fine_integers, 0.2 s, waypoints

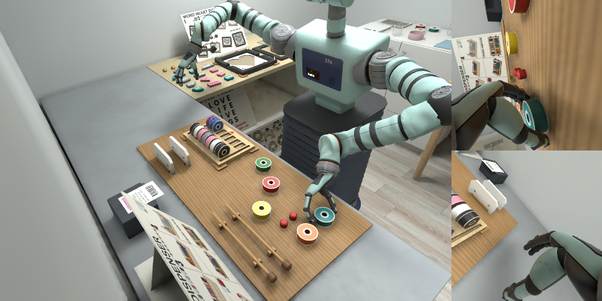R 492 -382 182, 0 0 -100, 100 0 0, 68, tips 13 -1 105, 20 80 105, 6 79 105. L 510 363 27, 18 68 -71, -97 25 0, 63, tips 13 -3 105, 20 -79 106, 6 -77 105. Base. Camera 1026 654 704, -44 -65 -62, -80 59 -6
49160,-38245,18242,22216,22212,-6,6776,1266,-84,10471,2047,7964,10547,559,7940,10545,50954,36306,2684,-14968,19404,6162,6280,1269,-258,10504,1978,-7870,10566,553,-7726,10530,0,0,0

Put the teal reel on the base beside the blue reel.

49171,-38237,18229,22222,22219,-2,6751,1272,-79,10475,2043,7979,10545,561,7995,10544,50963,36359,2461,-14969,19413,6153,4802,1270,-1040,10448,1979,-6863,10566,553,-6961,10530,-3,-1,-1
